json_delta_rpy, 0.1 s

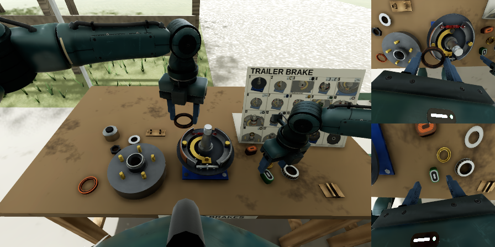R 394 -274 876, 0 0 -100, 26 -97 0, 64. L 464 6 1022, 1 -1 -100, -26 -97 1, 56. Base. Head 0 44. Camera 112 0 1338, 72 0 -70, 0 -100 0

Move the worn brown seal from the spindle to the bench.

{"left": {"position": {"x": -0.7, "y": 22.6, "z": -8.6}, "grip": 0.42}}
